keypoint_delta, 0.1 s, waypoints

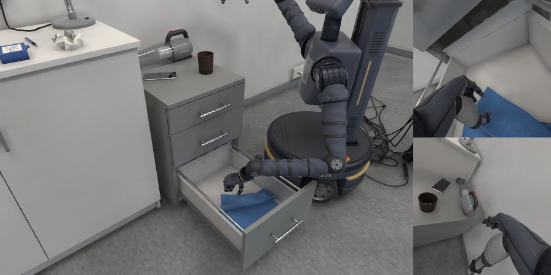R 134 267 1572, 0 100 0, -99 0 12, 96, tips 15 -12 123, 21 106 124, 4 106 125, -13 107 122, -28 104 102. L 106 999 998, 3 100 0, 88 -3 -47, 24, tips 15 -20 124, 15 -74 125, 6 -44 74, -10 -41 66, -21 -39 59. Camera 1140, -1 57 82, 100 2 0

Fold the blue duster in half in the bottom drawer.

R501500500 L488504503497501498488499500t500500500i500500500m500500500r500500500l500500499
